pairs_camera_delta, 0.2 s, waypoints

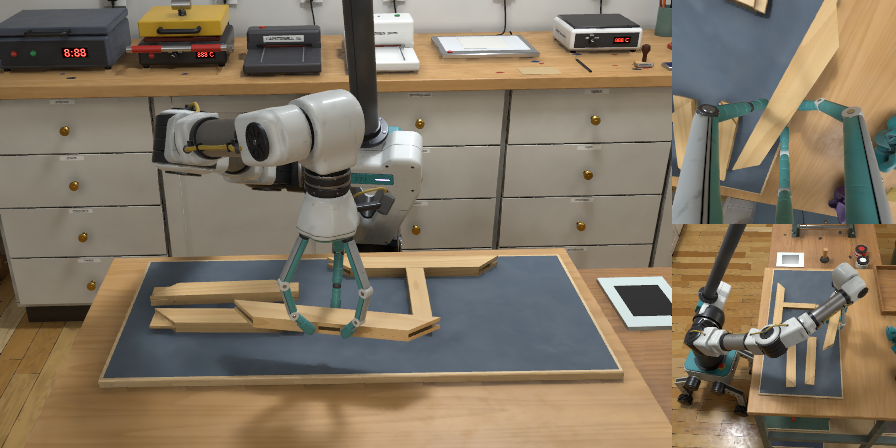R -8 137 1099, 1 90 44, -20 44 -88, 47, tips 0 -33 199, 23 15 199, -24 15 199. Camera 692, -1 -90 -44

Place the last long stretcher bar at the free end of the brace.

position x=+23 y=-4 z=+4 rotation rx=+0.4 ry=+24.3 rz=+11.8 grip=-15 thumb thumb_x=+0 thumb_y=+11 thumb_z=-2 index index_x=-2 index_y=-8 index_z=-1 middle middle_x=+2 middle_y=-8 middle_z=-1
